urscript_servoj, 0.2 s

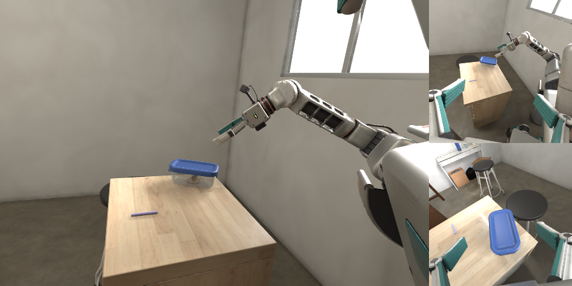R joints 147 97 -97 115 -107 74 -18, 622 -523 173, 73 22 -65, 28 -96 0, 144. L joints 138 40 -46 124 -91 82 5, 409 19 419, 25 -83 -50, -96 -27 -2, 144. Torso joints 117. Camera 339 196 355, 36 -90 -25, -91 -40 10
servoj([2.5600, 1.6982, -1.6977, 2.0104, -1.8600, 1.2957, -0.3083]) # right
rq_move(0) # right
servoj([2.4002, 0.6904, -0.7995, 2.1566, -1.5925, 1.4328, 0.0956]) # left
rq_move(0) # left
set_torso([0.117])

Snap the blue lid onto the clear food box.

servoj([2.5610, 1.6981, -1.6938, 2.0084, -1.8583, 1.3037, -0.3142]) # right
servoj([2.4014, 0.6902, -0.7996, 2.1564, -1.5928, 1.4335, 0.0959]) # left
